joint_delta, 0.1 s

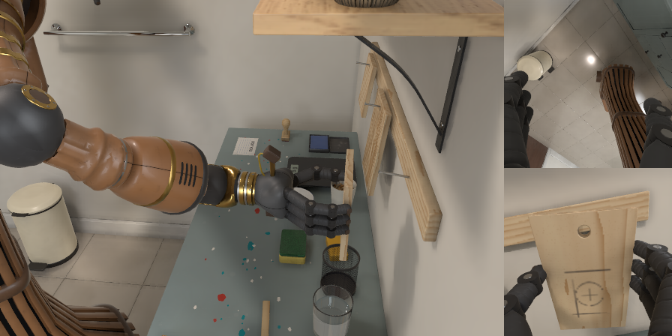R joints -41 73 100 -44 -68 -134, 442 -728 340, 65 -76 1, -75 -65 -9, 94, tips 0 -57 146, 23 55 146, 0 55 147, -23 55 147. L joints -11 141 121 -48 57 -67, 435 370 518, 0 0 -100, 0 -100 0, 126, tips 0 76 145, 23 -74 147, 0 -74 147, -23 -74 147. Torso joints 942. Camera -31 -1119 777, 50 68 -53, 79 -61 -3

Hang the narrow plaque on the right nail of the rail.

R520492456445553489485t500526500i500486501m500487501r500486501 L500499500499500500500
